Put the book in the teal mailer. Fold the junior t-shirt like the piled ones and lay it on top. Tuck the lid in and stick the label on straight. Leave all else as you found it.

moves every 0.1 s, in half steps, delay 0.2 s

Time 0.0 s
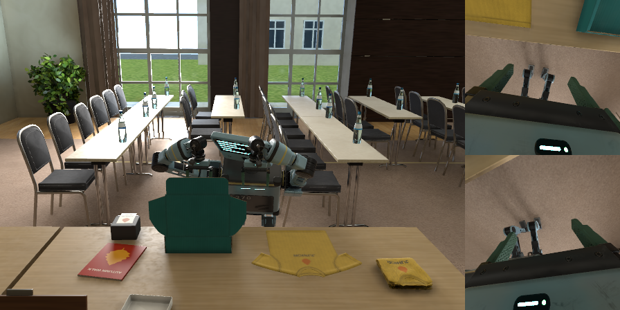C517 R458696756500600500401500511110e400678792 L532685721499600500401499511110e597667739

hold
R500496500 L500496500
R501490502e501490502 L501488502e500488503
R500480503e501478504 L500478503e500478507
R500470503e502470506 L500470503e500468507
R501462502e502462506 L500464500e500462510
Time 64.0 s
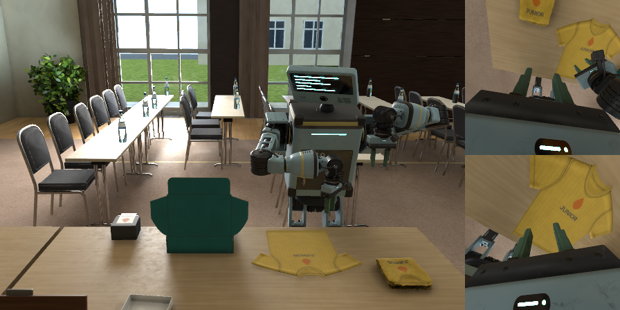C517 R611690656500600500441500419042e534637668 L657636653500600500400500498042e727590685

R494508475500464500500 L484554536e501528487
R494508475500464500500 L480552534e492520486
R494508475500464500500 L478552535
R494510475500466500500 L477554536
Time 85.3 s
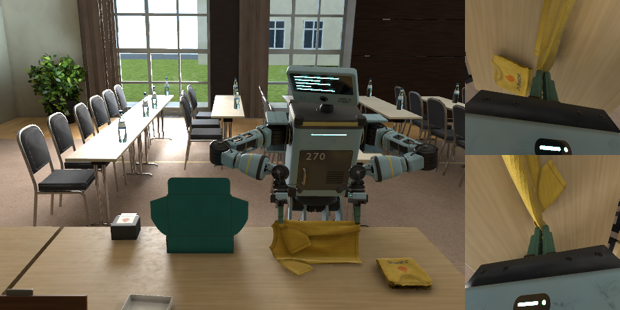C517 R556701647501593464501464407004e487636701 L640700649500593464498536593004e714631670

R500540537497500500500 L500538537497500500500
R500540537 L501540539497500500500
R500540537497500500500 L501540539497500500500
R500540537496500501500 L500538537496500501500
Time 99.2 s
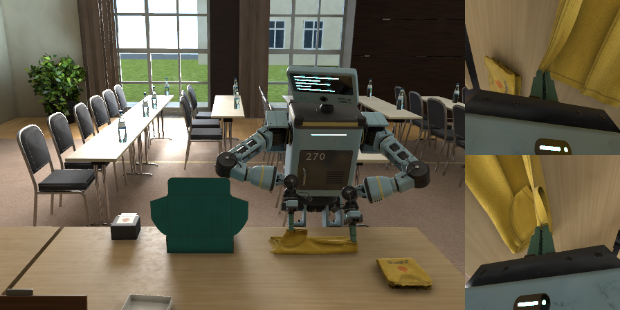C517 R571717662501589455501455411003e495651697 L640726651501580441499559580003e710653674

R500540520497500500500 L499518506496500501500
R499536513 L500518503
R499534508 L501516502
R499528506 L501512502
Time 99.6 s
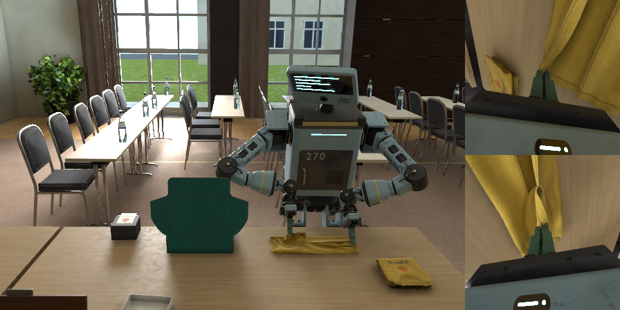C517 R571726669501587451501451413003e496657700 L640730653501577436499564577003e709657675

R500522503 L500510500
R500512500
hold
hold
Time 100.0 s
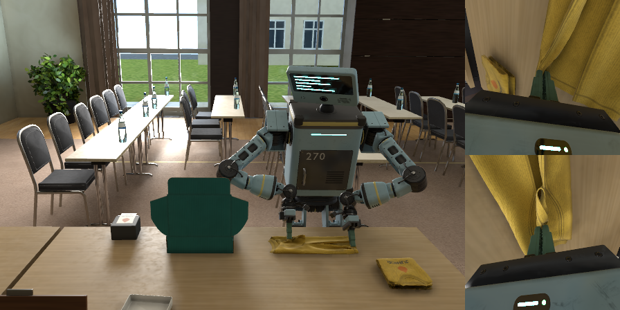C517 R570732670501587451501450413003e496660701 L640733653500577436499564577003e708659676

R500500500
hold
R499502496 L501502504
R500502490 L499502508
R501502487 L500502510
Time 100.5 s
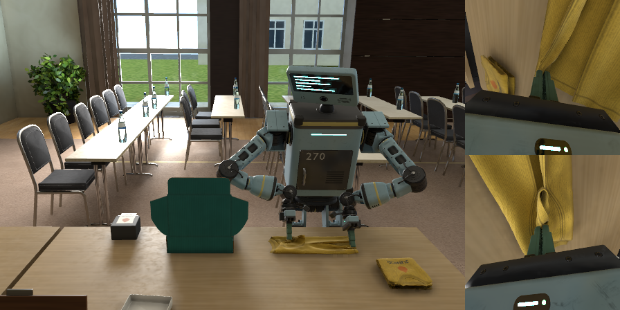C517 R571733670501587451501451413003e496661701 L640733653500577436499564577003e708659676

R501502487 L501500509
R500502493 L501500504
hold
hold
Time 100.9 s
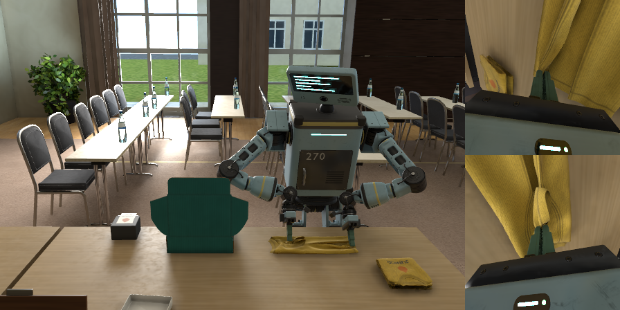C517 R571733667501587450501450413003e497660700 L640733655500577436499564577003e708660676

R500500500
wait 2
R500498500500500500530 L501498502500500500530
R500496503e501494494 L500496503
R499494506 L501494504
R500492507 L500492507
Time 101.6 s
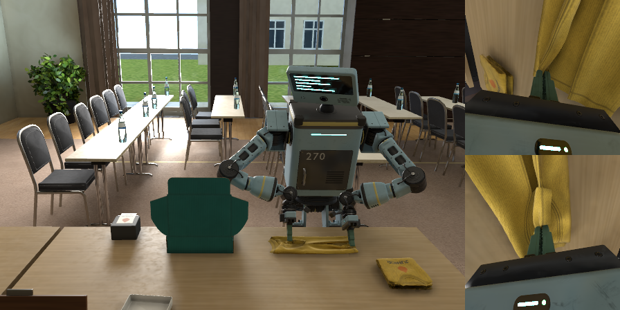C517 R571733667501587451501451413007e497660700 L640733655500577436499564577006e708660676

R499490508 L500488510
R501486512 L499486513e495492496
R502482516 L499484516
R500480520 L500480520502500499500
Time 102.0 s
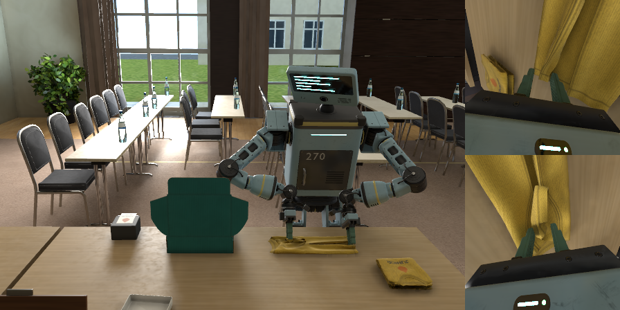C517 R571731668501587451501451413033e496659700 L640732657500577436499564577033e709660676

R499482516506500501500 L501476519506498498500
R500480507510500500500 L500472514512498499500
R498476501514500500500 L499468513517500500500
R496472501518500502500 L497464512523500501500
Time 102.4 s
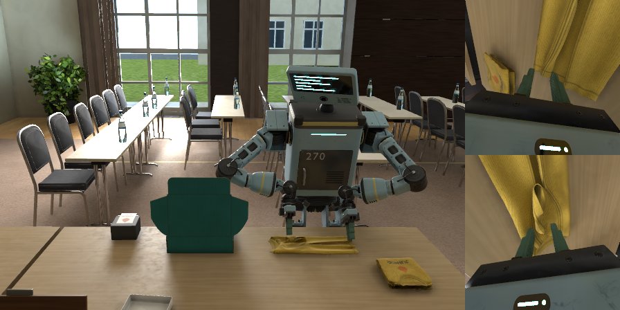C517 R570727672501588452501452412033e495658701 L640727661501578437499563578033e709658675

R493468500520500500500 L494464509527500500500
R490468497520500500500 L493468505526500499500
R488468494522500499500 L491472501526500499500
R486470490522502499500 L489472498527500500500
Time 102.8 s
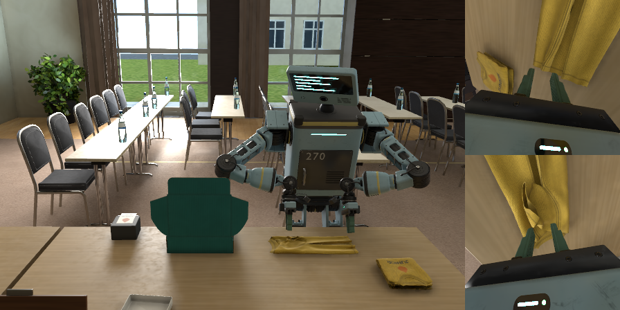C517 R570721673500593463502463407033e494653699 L639719663501587451498549587033e711652674

R483470490520502500500 L490472497527500500500
R482470488520500500500 L490474497527500500500e499472491
R482468488520500500500 L490474497527500500500
R483468490520500500500 L490474497524500500500
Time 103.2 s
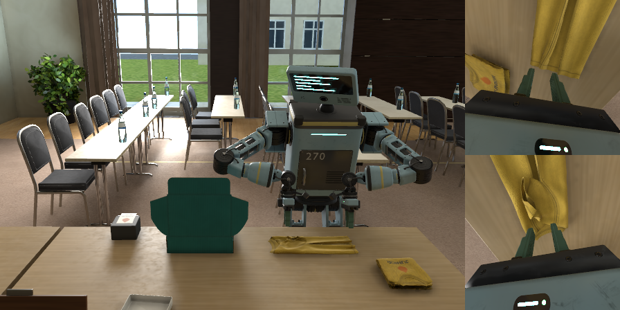C517 R566714671500598478501478402033e492646698 L637713663501595470498530595033e712646672

R487476492517500500500 L492478499520500500500
R490482493512500499500 L494484499514500500500
L497492500507500500500
hold
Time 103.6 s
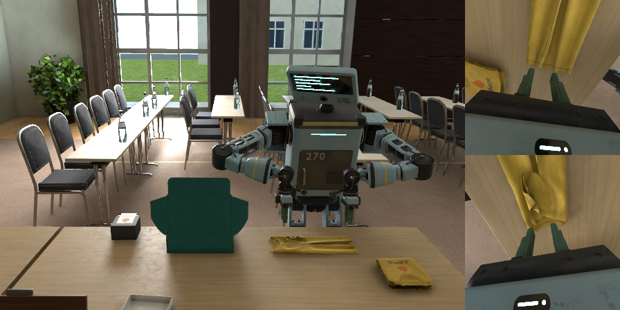C517 R563708669500600493501493400033e490641698 L635707663501599488498512599033e711642671

hold
hold
R510500500501506502500 L510496500501500502500
R522502499501514502500 L521492502502500503500
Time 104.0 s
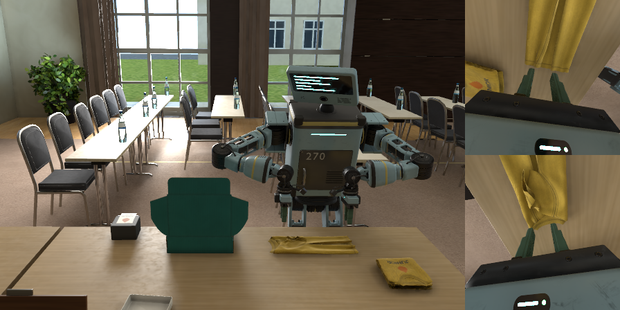C517 R562706668500600495501495400033e490640698 L635706663501600491498509600033e710641670

R536506499502524499500e525508470 L534488503502500506500
R544508500502530499500 L542484504503500508500
R549506499503532500500 L545482505504500509500
R548506498503532500500 L544482503504500509500
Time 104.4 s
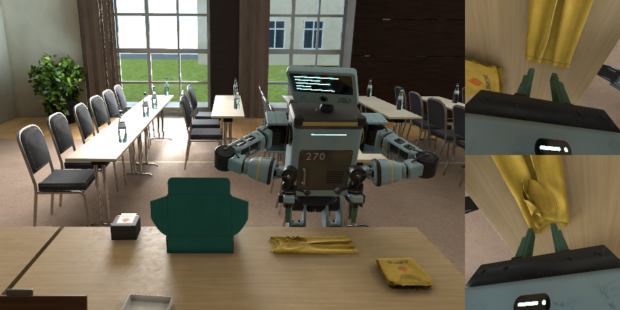C517 R568707668500600496488496401033e494641694 L640704664497600493498507600033e716641673

R548508498502532499500 L545484505504500509500
R548508498502532499500 L545482505503500508500
R549506499502530499500 L545482505503500508500
R549508499502530499500 L543482506504502509500e551482540
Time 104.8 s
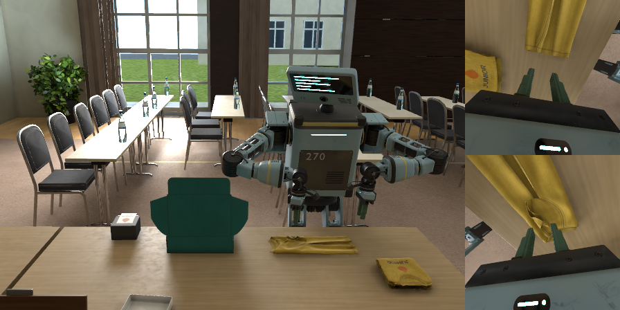C517 R579709668499600498464498407033e502645686 L650700665490599495498504600033e729639680

R550508498500532500500 L545484505503502508500e549482544
R552510497500532500500 L545484505503500508500e548486547
R555510498500532500500 L545486507504500509500e546488551
R554514500500532500500 L546486509503500510500e544490552
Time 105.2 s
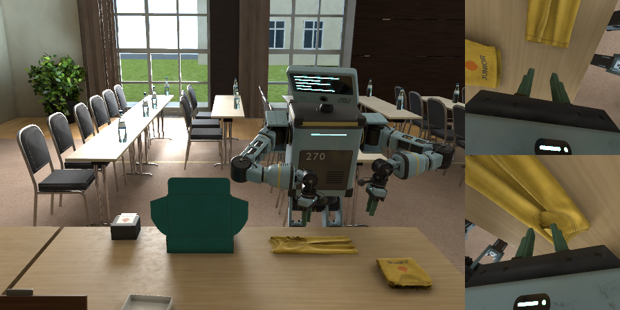C517 R590710668499600499442499418033e512650681 L660696666484599497499502600033e741635689

R558510498500532500500 L545484507501500509500
R558514498500532500500 L546488509501500509500
R556510496497530500500 L546486509500500507500
R556512499499530498500e553514489 L545488512501500509500
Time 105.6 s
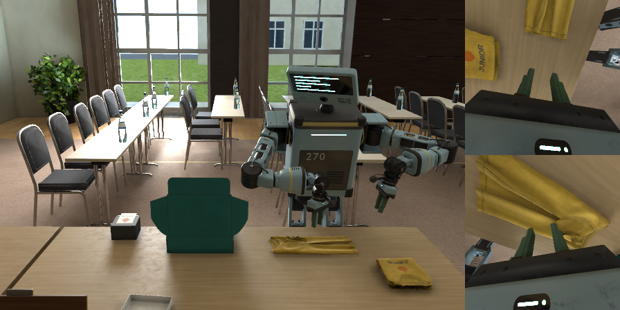C517 R602713668499600501424500435033e524655676 L670693668477597499498500600033e751633700

R558512498499532498500e555512490 L545488512501500509500
R558512498500532500500 L545490512500500507500
R558514498500532500500 L544490513499500508500
R558516498499532498500 L545490512500500510500
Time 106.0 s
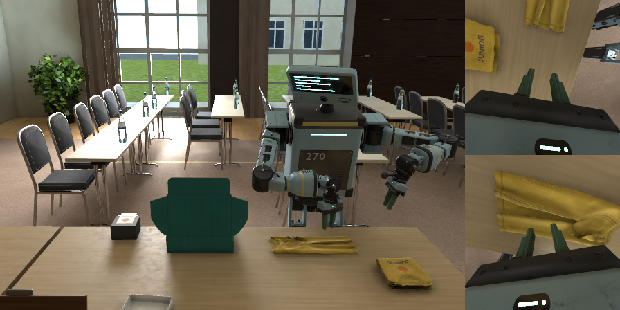C517 R615716667499600500410500455033e536659674 L680690670470595499498500600033e758630714

R558522498497530500500 L545490512501500509500
R558530498498530501500 L545490512501500509500
R555542498500530500500 L545488512500500510500
R550552498499528498500 L545488512499500508500
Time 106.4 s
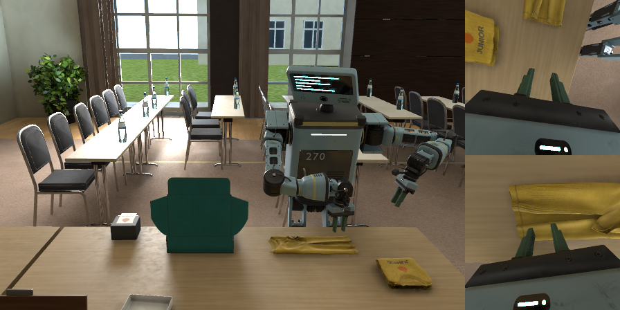C517 R628720667499600500402499478033e549663674 L690688673464593499499500600033e763628727

R538548498499520498500 L536492509500500507500
R525536497499512498500 L525494507
R512520499500506500500 L512498503501500502500
hold
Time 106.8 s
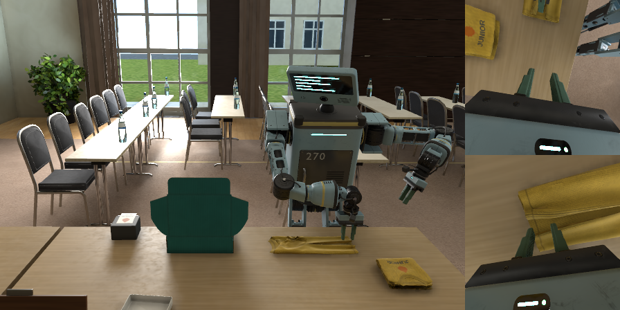C517 R638730667499600501400499497033e561669677 L699686675458591499499500600033e765626738

L500500500
hold
R500502500499500498500
R501512502
R502524503
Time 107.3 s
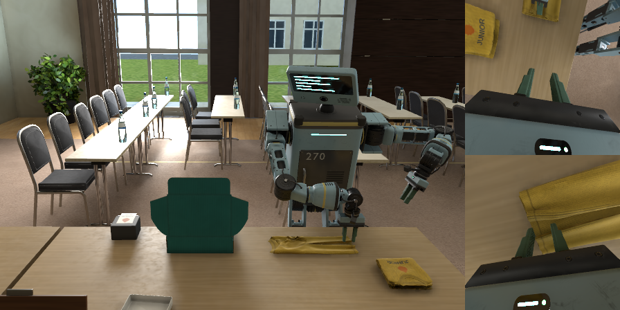C517 R639732667499600501400499498033e562670678 L700686676458591499499500600033e765625740

R502530503499500498500
R501530502
R501520502
R501510502
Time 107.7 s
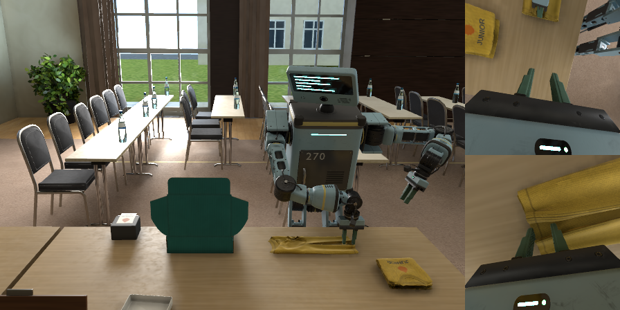C517 R639736667500600500400500498033e563673679 L700686676458591499499500600033e765625740

hold
R500508500
R500506500
hold
R500504500
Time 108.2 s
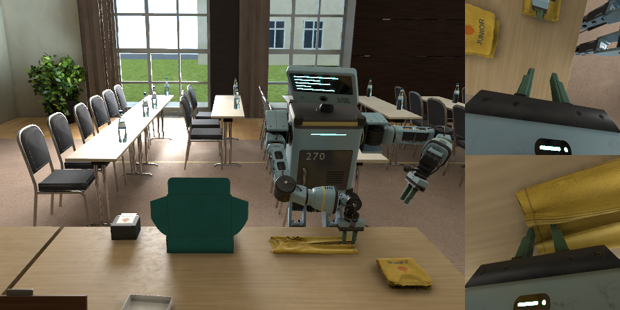C517 R639738667501600500400501498033e563673680 L700686676458591499499500600033e765625740

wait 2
R498504501500500500497
hold
R500506500500502500497
hold
R498506501501500502497
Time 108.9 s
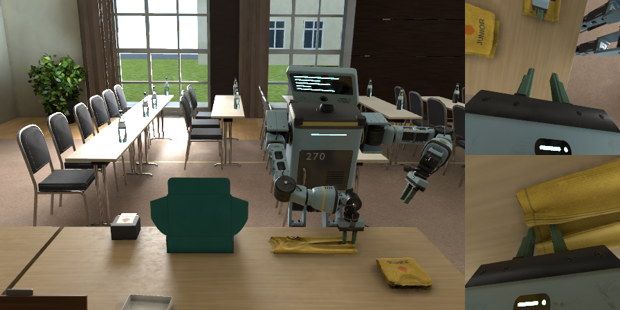C517 R639738667501600499400501498030e563673680 L700686676458591499499500600033e765625740

hold
R498506501500500500497
hold
R498504501500500503497
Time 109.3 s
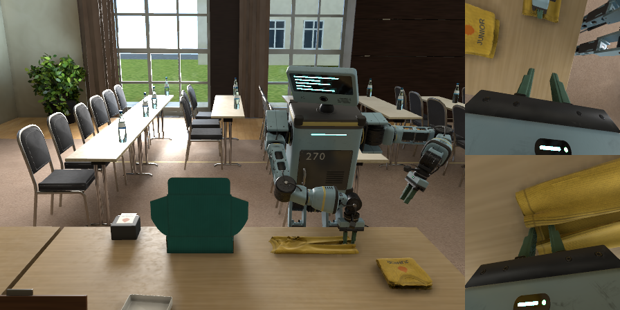C517 R639738667501600500400501499025e563673680 L700686676458591499499500600033e765625740

hold
R497506500500500500497
hold
R497506500500500500497
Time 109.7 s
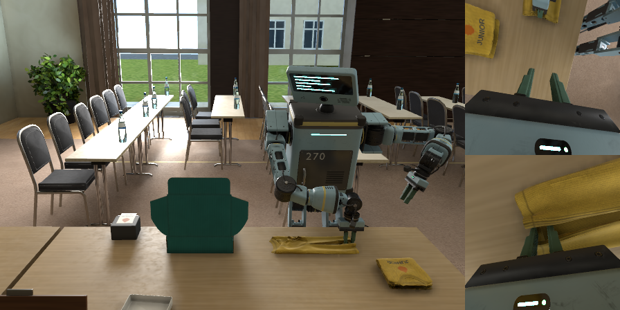C517 R639738667500600499400500499020e563673680 L700686676458591499499500600033e765625740

hold
R498506501501500502497
hold
R497506500500500500497
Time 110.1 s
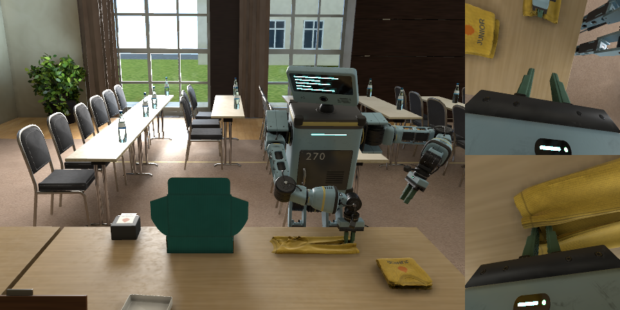C517 R639738667501600499400501499016e563673680 L700686676458591499499500600033e765625740

hold
R498504501501500502497
hold
R500506500500500500497
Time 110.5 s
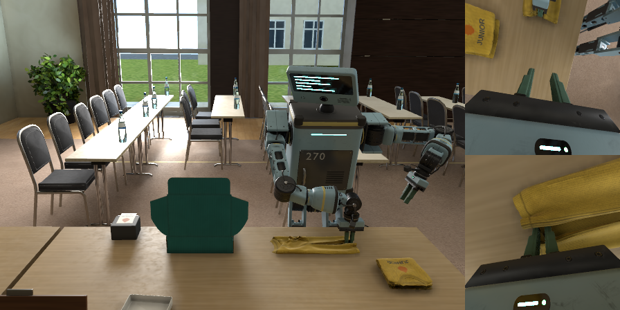C517 R639738667501600499400501498011e563673680 L700686676458591499499500600033e765625740

hold
hold
hold
hold
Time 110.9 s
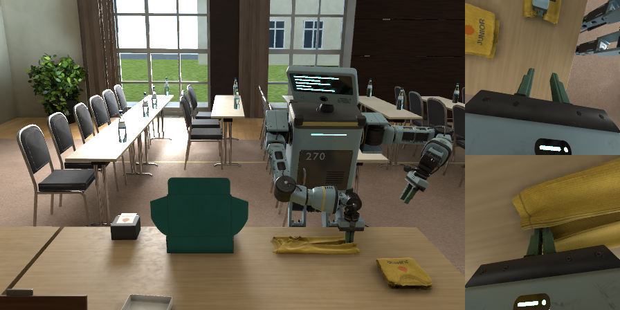C517 R639738667501600499400501498005e563673680 L700686676458591499499500600033e765625740

R497506500501500502506
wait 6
R498504501498502501490
hold
R497496500
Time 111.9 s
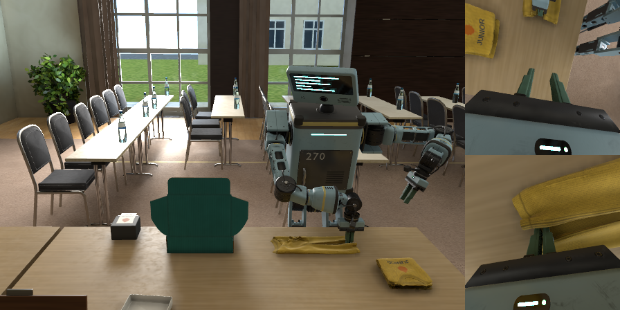C517 R639738667501600500400501498005e563673680 L700686676458591499499500600033e765625740

R496486501
R493472500502500499500
R491462501501500494500
R488460501500500490500
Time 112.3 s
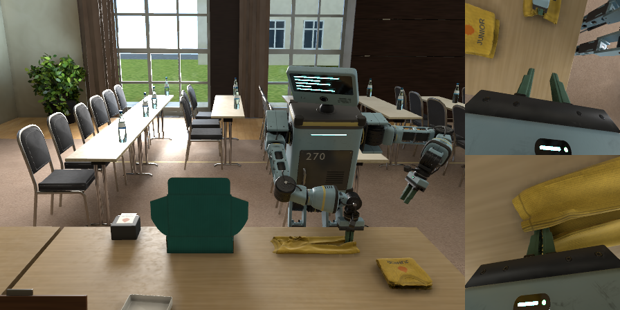C517 R639736667500600499400500499004e562673680 L700686676458591499499500600033e765625740

R484464502501500484500
R481470501500500480500
R478476501500500480500
R476480500501500477500
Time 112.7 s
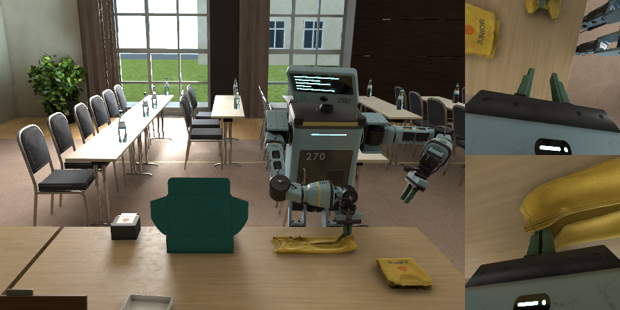C517 R636728667508600500400508499004e555672678 L700686676458591499499500600033e765625740

R471484501501500477500
R466488500501500477500
R464492501500500480500
R462496502502500482500e433498523
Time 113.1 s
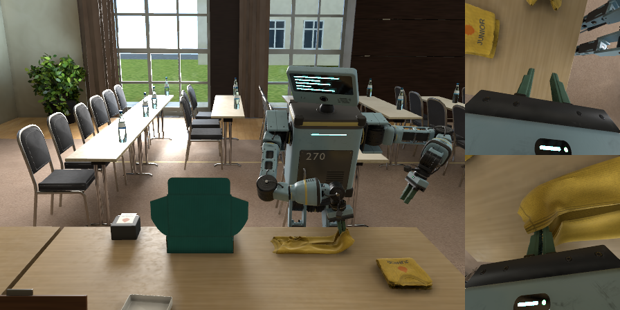C517 R631723667524597500403524499004e541673681 L700686676458591499499500600033e765625740

R463496500500500483500
R460498499500500483500
R460500502501500487500
R461500501500500490500
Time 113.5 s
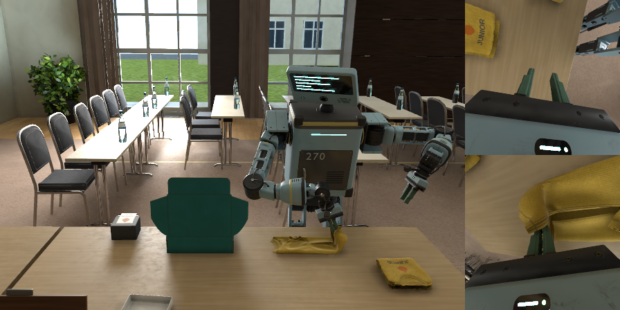C517 R622721667538592500408538499004e526673686 L700686676458591499499500600033e765625740

R460502499501500492500
R458502500501500492500
R460502499500500493500
R468502501499500496500
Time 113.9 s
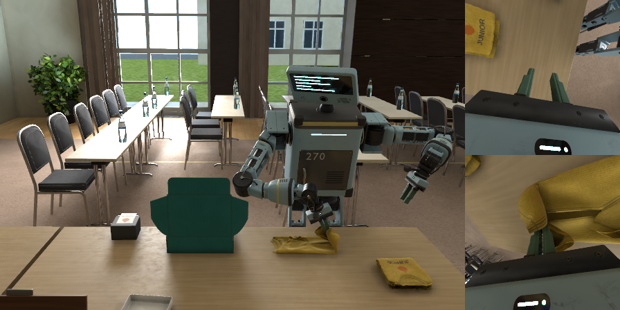C517 R613722667546589500411546500004e515672692 L700686676458591499499500600033e765625740

R478502501500500497500
R490500500
hold
hold
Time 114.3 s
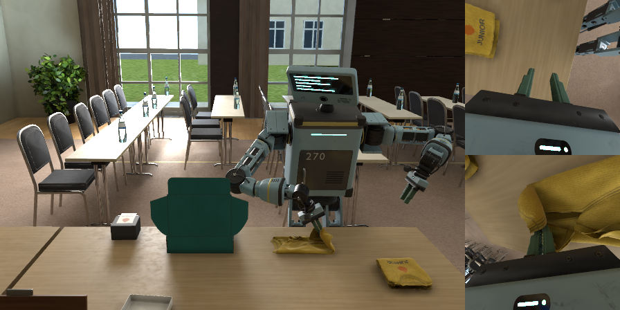C517 R606722667549587500413549499004e507670697 L700686676458591499499500600033e765625740

hold
R493494500500500497500
R484486499499498496500
R477480499500498493500
R470478499501500492500
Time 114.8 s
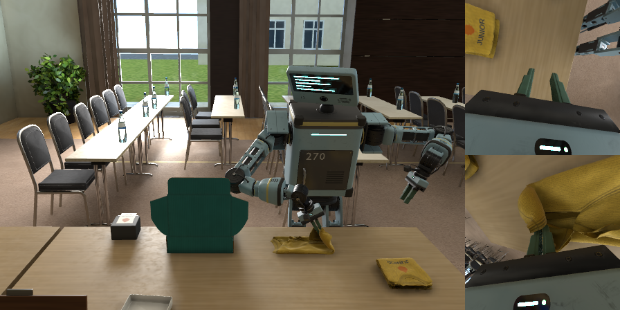C517 R605721667550587500413550500004e506670698 L700686676458591499499500600033e765625740

R464482498501500492500
R462486498500498493500
R460490499501498494500
R458494500501500494500
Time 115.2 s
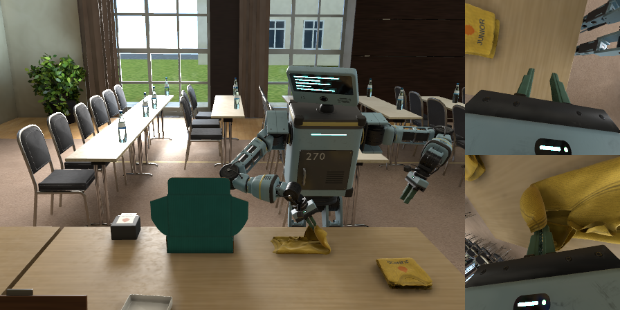C517 R599717667554584500416554499004e500666702 L700686676458591499499500600033e765625740

R460496499501500494500
R460498499501500494500e472476523
R460500499499500496500
R457500499499500496500
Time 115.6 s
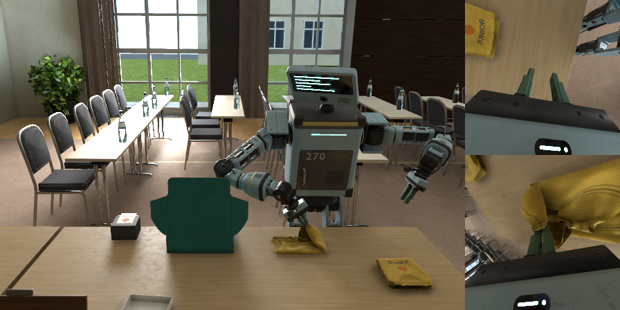C517 R590715666558581501419558498004e493662707 L700686676458591499499500600033e765625740

R457500499501500494500
R458502500501500494500
R460506499500500493500
R459508498500500493500
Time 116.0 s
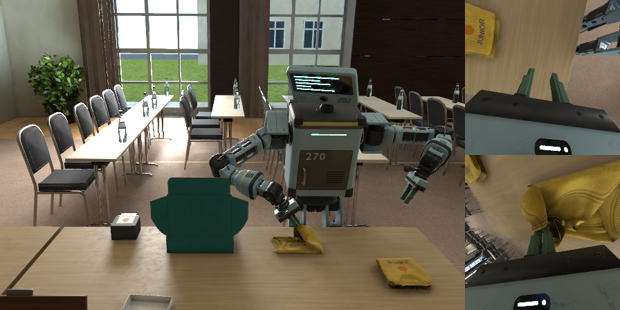C517 R580715666561579501421561499004e487657713 L700686676458591499499500600033e765625740

R460510499501500494500
R462510498501500494500
R470508499501500494500
R477508499499500496500
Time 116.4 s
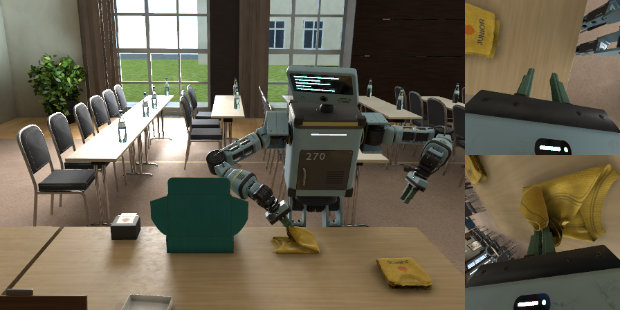C517 R571717666565576501424565499004e483654718 L700686676458591499499500600033e765625740

R488504501
hold
hold
hold
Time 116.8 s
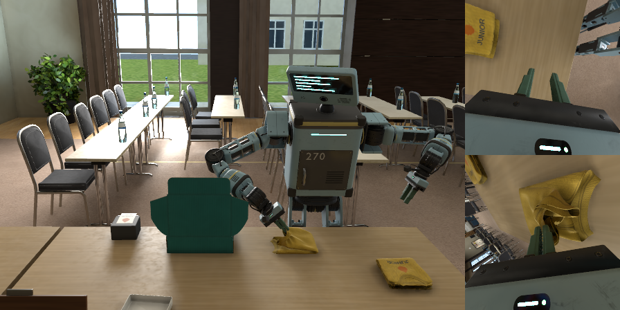C517 R566718666567574501426567498004e482653721 L700686676458591499499500600033e765625740

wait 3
R497504500501500502500
R494508499501500504500
R492514499500502507500
R490516500499502508500
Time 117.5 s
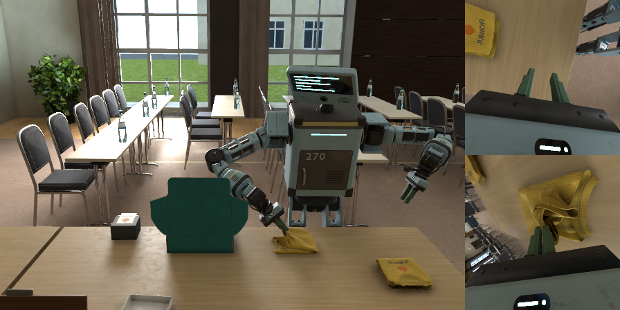C517 R566719666566575501425566499004e482653721 L700686676458591499499500600033e765625740

R488518501499500508500
R488518501501500509500
R490518500501500509500
R493518500500500507500
